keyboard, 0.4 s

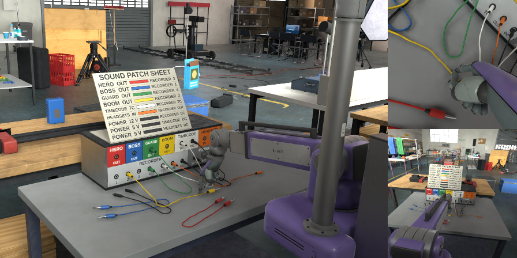R 101 718 1579, 26 90 -34, -55 43 72, 0, tips 33 78 94, 29 111 115, 5 29 74, -8 26 68, -19 29 64. Base. Camera 751, 1 28 96, 100 -4 0

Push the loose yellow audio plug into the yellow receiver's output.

> d15 r1 s27
